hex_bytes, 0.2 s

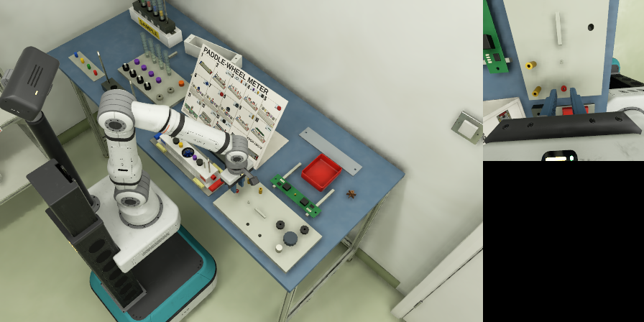R -13 1314 785, 0 100 0, -72 0 -70, 25. Base. Camera 1356, 0 83 56, 100 0 0

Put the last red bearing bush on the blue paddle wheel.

8068068AC800800800C4B800800800
